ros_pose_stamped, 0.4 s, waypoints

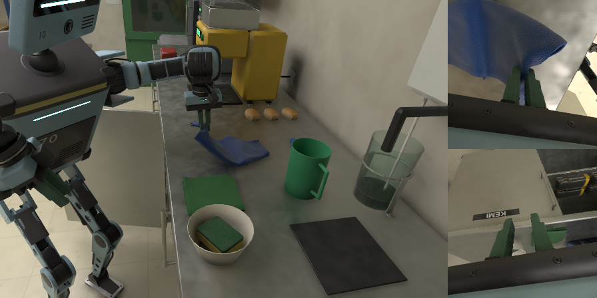R 423 -184 131, 29 37 -89, -78 62 0, 26. L 455 296 113, 8 7 -99, -72 -69 -10, 9. Camera 944 -434 568, -42 74 -52, 85 53 8
right_pose: {position: {x: 0.4234, y: -0.1840, z: 0.1309}, orientation: {x: -0.422, y: 0.874, z: 0.106, w: 0.215}}
right_gripper: {position: 0.0264}
left_pose: {position: {x: 0.4547, y: 0.2957, z: 0.1133}, orientation: {x: -0.918, y: 0.393, z: -0.022, w: 0.046}}
left_gripper: {position: 0.0085}

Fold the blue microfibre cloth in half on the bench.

right_pose: {position: {x: 0.4234, y: -0.1842, z: 0.1305}, orientation: {x: -0.422, y: 0.874, z: 0.106, w: 0.215}}
left_pose: {position: {x: 0.4898, y: 0.3282, z: 0.1799}, orientation: {x: -0.917, y: 0.392, z: -0.028, w: 0.062}}
left_gripper: {position: 0.0052}
